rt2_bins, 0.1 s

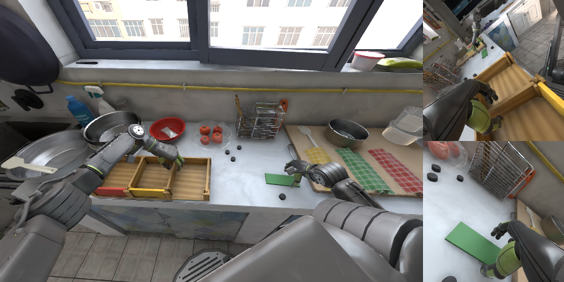R 249 -506 38, 0 0 -100, 85 -53 0, 66, tips 15 6 125, 24 88 126, 6 88 125, -10 40 66, -21 39 59. L 510 -35 62, -7 -6 -100, 45 89 -9, 34, tips 15 -22 124, 24 -71 125, 6 -71 125, -10 -40 64, -21 -39 59. Base. Head -25 45. Camera 95 -37 613, 64 -30 -71, -42 -91 0

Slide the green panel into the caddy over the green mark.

0 128 128 128 128 128 128 78 128 128 128 128 128 128 128 128 128 128 128 128 128 128 128 128 128 135 128 128 128 166 128 128 128 128 128 128 128 128 128 128 128 129 128 128 128 128 128 128 128 128
